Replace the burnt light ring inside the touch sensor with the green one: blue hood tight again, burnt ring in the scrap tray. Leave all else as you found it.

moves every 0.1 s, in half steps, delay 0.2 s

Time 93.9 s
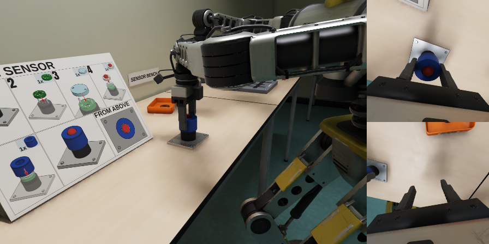C520 R520544480499600500504500600063e575499524 L502567423500600500552500585055e519510352

L501500496500604500500e498490498
L499500496500604500500e498490498
L499500496500602500500e498492498
L499500496500602500500e498494498
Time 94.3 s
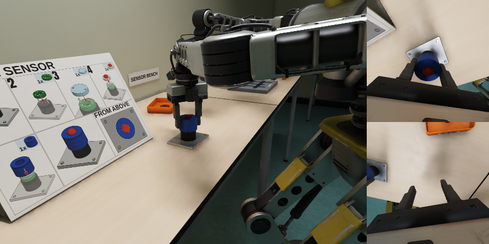C520 R520544480499600500504500600063e576499524 L503567423500600500597500524055e518509352

L499500496500602500500e498494498
L499500496500602500500
L499500496500602500500
L498500498500602500500
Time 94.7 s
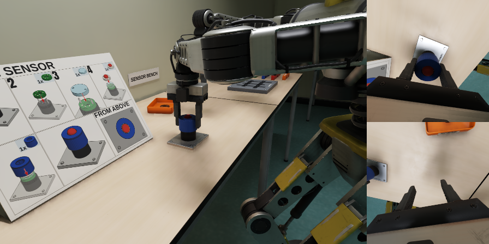C520 R520544480499600500504500600063e576498524 L503567423500600500587500450055e518508352

L498500498500602500500
L498500498500602500500e498492500
L496500497500600500500e498490500
L496500497500602500500e500496500
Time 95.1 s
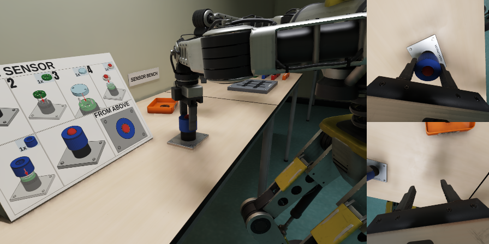C520 R520544480499600500504500600063e576499524 L503567422500600501527500404055e518508352

L498500498500602500500e500496500
L498500498500600500500e500498500
L498500498500602500500e500498500
L498500500500594500500e500494500
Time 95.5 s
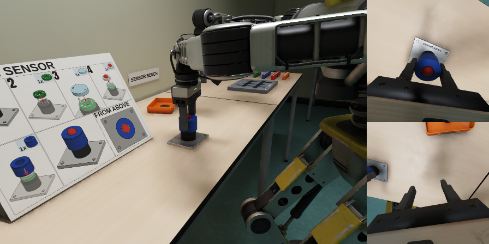C520 R520543480499600500504500600063e575498524 L503567422500600500452500412055e518506352

L498500500500558500500
hold
hold
hold
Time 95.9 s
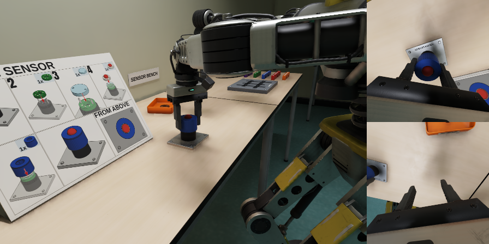C520 R520544480499600500504500600063e576498524 L503567422501600500410500457055e518506352

L498500500500498500514
L498500500500488500513
L498500500500450500500
L500500500500412500500
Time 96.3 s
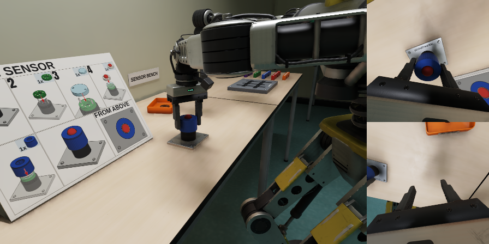C520 R520544480499600500504500600063e576498524 L502567422500600500410500457069e518506352

L502500500500396500500
L502500500500392500500e500502500
L500500500500392500500e500498500
L500500500500392500500e500500500
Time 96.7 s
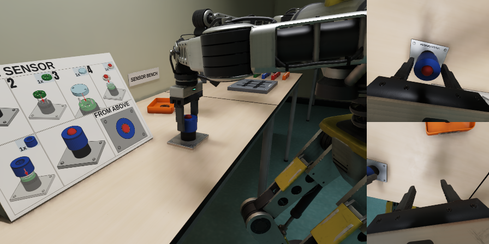C520 R520544480499600500504500600063e576498524 L503567422500600500455500411068e518507352

L500500500500392500500e500504500
L500500500500392500500e500504500
L500500500500392500500e500502500
L500500500500392500500e500502502
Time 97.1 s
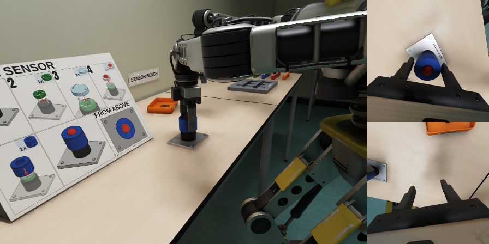C520 R520544480499600500504500600063e576498524 L503567422500600500536500407068e518507352

L500500500500394500500
L500500500500394500500
L500500500500392500500
L500500500500392500500e500502502
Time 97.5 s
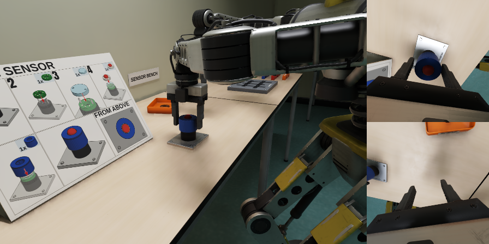C520 R520544480499600500504500600063e576499524 L503567422500600501593501463068e518508351

L500500500500392500500e500500502
L500500500500392500500e502506502
L502500500500392498500e502508500
L500502500500392500500e500506500
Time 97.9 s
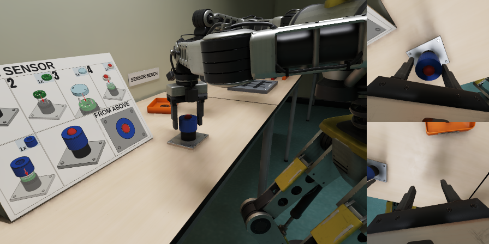C520 R520543480499600500504500600063e575499524 L502567422499600500590501544068e518509352

L500502500500392500500e500506500
L500498500500392500500e500506500
L500498500500392500500e502506500
L500500500500400500478e502508500
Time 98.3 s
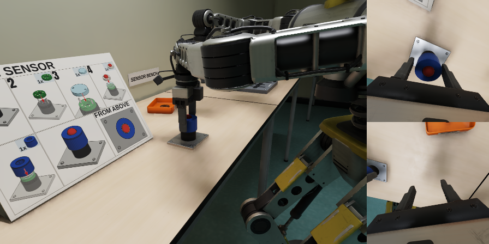C520 R520543480499600500504500600063e575499524 L502567422500600500528500596068e518511352

L500500500500434500500
L500502500500472500500
hold
hold
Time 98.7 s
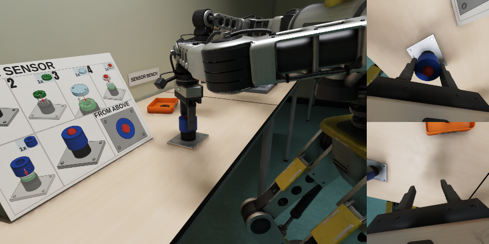C520 R520544480499600500504500600063e575499524 L502567422500600500468500595055e519512352

L500500498500500500500
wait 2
L500500498500542500500
L500500498500586500500
L500500498500600500500
L500500498500602500500e498488498
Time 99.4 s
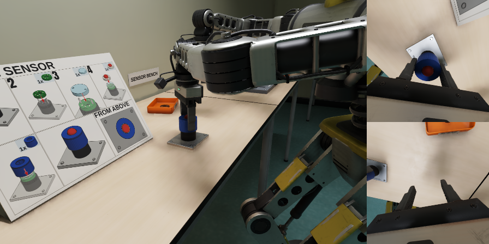C520 R520544480499600500504500600063e576499524 L502567422500600500479500598055e519512352

L500500498500602500500e498488498
L500500498500602500500e498492498
L500500498500602500500e498494498
L498500498500602500500e498494498
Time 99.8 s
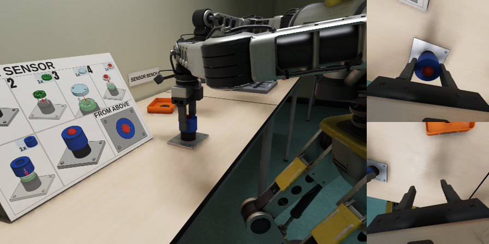C520 R520544480499600500504500600063e576498524 L502567423500600500553500585055e519510352

L498500498500602500500e498492500
L498500498500602500500
L498500498500602500500
L498500498500602500500
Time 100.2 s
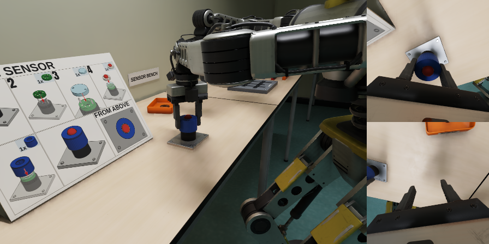C520 R520544480499600500504501600063e575499524 L503567423500600500597500524055e518509352

L498500498500602500500
L498500498500602500500e500490498
L498500498500600500500e498486498
L498500498500600500500
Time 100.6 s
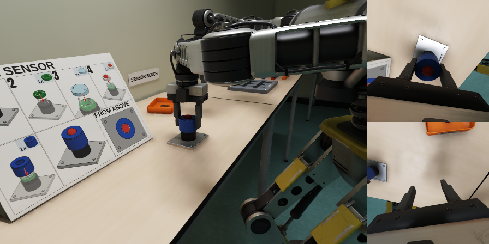C520 R520544480499600500504500600063e575499524 L503567422500600500586500450055e518509352

L498500498500602500500
L498500498500602500500
L498500498500602500500
L498500498500602500500e500492498
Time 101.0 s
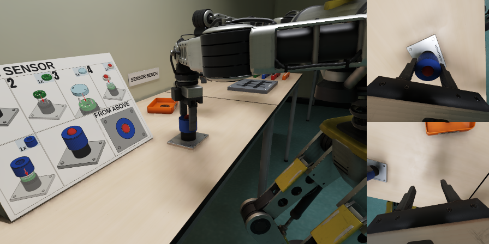C520 R520544480499600499504501600063e575500524 L503567422500600500527500404055e518507352

L498500498500600500500e500490500
L498500498500600500500e500496500
L498500498500602500500e500500500
Re500504500 L498500498500596500500e498496498
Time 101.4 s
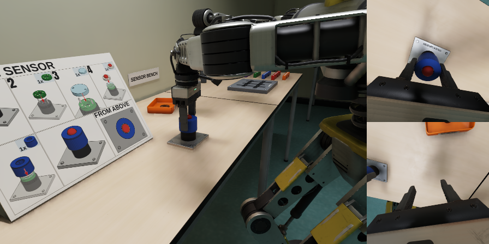C520 R520543480499600500504500600063e575498524 L503567422500600500453500412055e518506352

L496500499500562500500
L496500501500526500500
L498500500
hold
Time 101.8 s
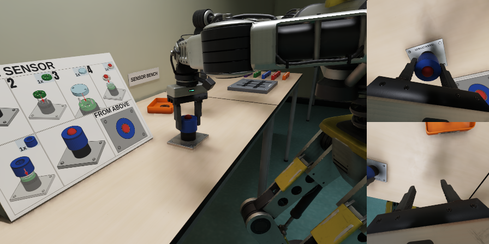C520 R520544480499600500504500600063e576499524 L503567422501600500411500455056e518506352

L498500498500504500520
hold
hold
hold
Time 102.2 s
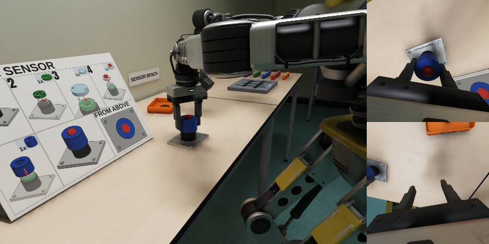C520 R520544480499600500504500600063e575499524 L502567422501600500410500457069e518506352

L500496502
L500484500
L500466500500500500510
L500440498
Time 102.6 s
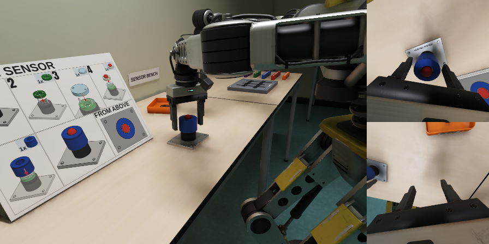C520 R520544480499600500504500600063e575499524 L502567422501600500409501458075e518506352

L499420494500498500520
L492424466500488500500
L484440434500476500508
L477460413500470500500e497476418
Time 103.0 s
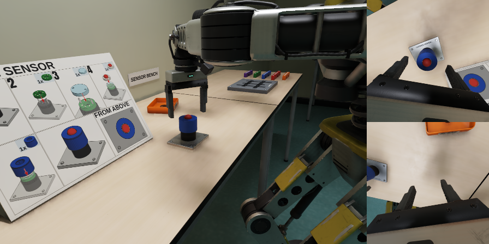C520 R520544480499600500504500600063e575499524 L502554421500600500409500458095e518500351

Re500500500 L478474407500468500505e501482415
L483484416500472500500e505490426
L486488430498478498500e509496439
L491490452498484498500
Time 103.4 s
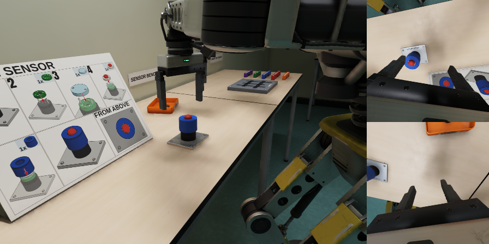C520 R520544480499600500504501600063e576498524 L498544404500600501420500439108e517494334

L493494470498490500500
L496496487
L499500496500498500500
hold
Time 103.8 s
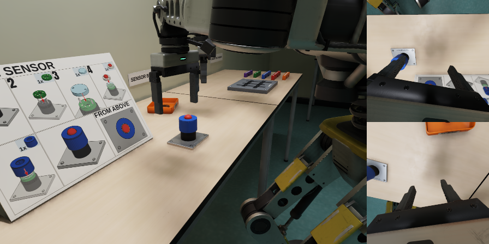C520 R520544480499600500504501600063e575499524 L496542392500600500429500430108e519494324

hold
hold
hold
hold
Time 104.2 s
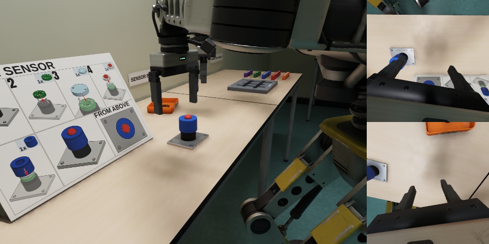C520 R520544480499600500504500600063e575499524 L495542391500600500430500429108e519494324

hold
hold
hold
hold
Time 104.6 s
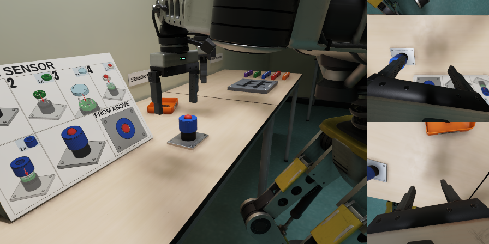C520 R520544480499600500504500600063e575499524 L495542391500600500430500429108e519494324

hold
hold
hold
hold
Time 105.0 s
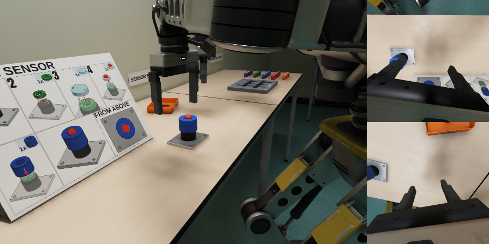C520 R520544480499600500504500600063e575499524 L495542391500600500430500429108e519494324

done
